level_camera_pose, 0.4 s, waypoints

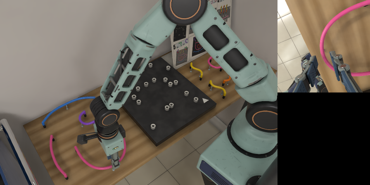R -95 858 448, 0 100 0, -49 0 87, 33. Base. Camera 1695, 0 75 67, 100 0 0
R476715362500600500451500587033 B500500500

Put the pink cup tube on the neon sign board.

R475722361499600500451500587030
